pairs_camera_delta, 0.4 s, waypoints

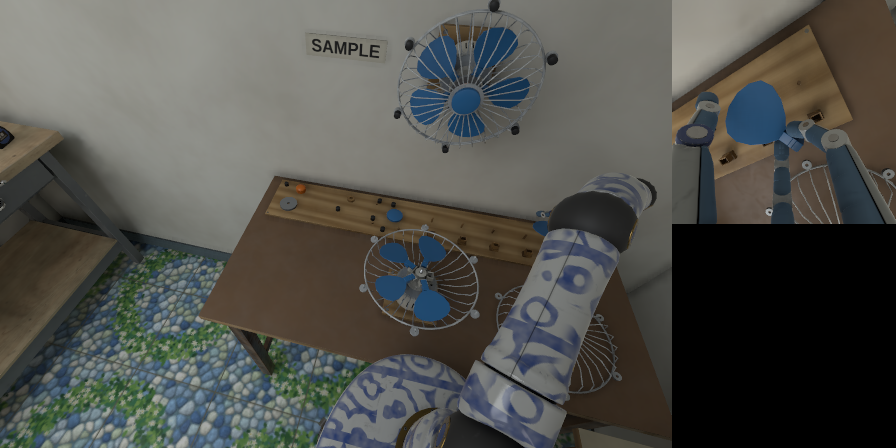R 620 44 860, 7 40 91, 30 86 -40, 59, tips 0 -86 146, 13 4 146, -12 3 146. Base. Camera 1547, 0 -63 -78

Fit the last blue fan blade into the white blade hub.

position x=-71 y=-22 z=-32 rotation rx=-3.6 ry=-20.8 rz=-45.7 grip=-15 thumb thumb_x=+0 thumb_y=+0 thumb_z=+0 index index_x=-11 index_y=-2 index_z=-5 middle middle_x=+10 middle_y=-2 middle_z=-4 | base forward=+0 left=+0 turn_left=+0.0
